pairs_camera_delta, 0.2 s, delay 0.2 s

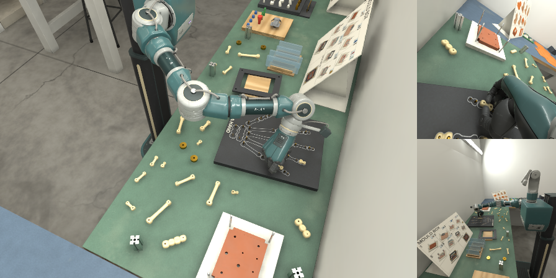R 231 97 992, 9 65 76, -69 59 -42, 0, tips 18 34 106, 19 55 108, 6 44 66, -10 42 59, -21 41 53. Base. Camera 877, -1 -60 -80

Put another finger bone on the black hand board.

position x=+1 y=+1 z=+1 thumb thumb_x=+0 thumb_y=+2 thumb_z=-1 index index_x=+0 index_y=-3 index_z=-1 middle middle_x=+0 middle_y=+0 middle_z=+0 ring ring_x=+0 ring_y=+0 ring_z=+0 little little_x=+0 little_y=+0 little_z=+0 | base forward=+0 left=+0 turn_left=+0.0
